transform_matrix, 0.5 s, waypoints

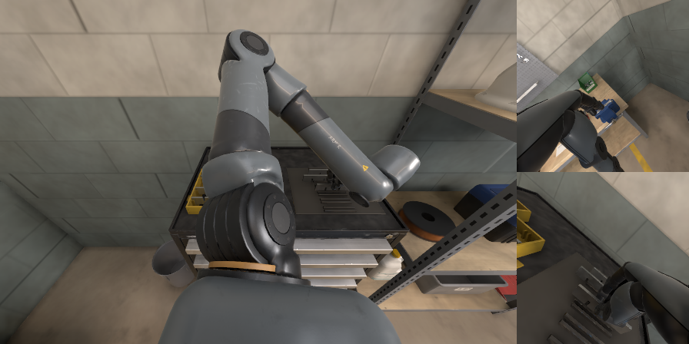R -150 -521 51, 2 -17 -99, 16 -97 17, 0, tips 16 39 123, 24 55 124, 6 53 124, -13 40 60. L 498 -42 338, 0 0 -100, -100 0 0, 96, tips 17 13 122, 29 -106 123, 6 -107 125, -18 -107 121. Head -85 39. Camera 58 -86 437, 7 -77 -63, -100 -9 0
right matrix: 0.987 0.161 0.019 -0.150 0.162 -0.972 -0.169 -0.521 -0.009 0.170 -0.985 0.051; gripper: 0.000; thumb: 0.016 0.039 0.123; index: 0.024 0.055 0.124; middle: 0.006 0.053 0.124; ring: -0.013 0.040 0.060
left matrix: 0.000 -1.000 0.000 0.498 -1.000 0.000 0.001 -0.042 -0.001 0.000 -1.000 0.338; gripper: 0.096; thumb: 0.017 0.013 0.122; index: 0.029 -0.106 0.123; middle: 0.006 -0.107 0.125; ring: -0.018 -0.107 0.121
head: -1.481 0.679

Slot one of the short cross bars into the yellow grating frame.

right matrix: 0.740 0.666 0.100 -0.061 0.673 -0.730 -0.122 -0.514 -0.008 0.157 -0.988 0.090; thumb: 0.023 0.074 0.103; index: 0.023 0.037 0.116; middle: 0.006 0.036 0.113; ring: -0.013 0.041 0.057
left matrix: 0.002 -1.000 0.000 0.498 -1.000 -0.002 0.000 -0.041 0.000 0.000 -1.000 0.337
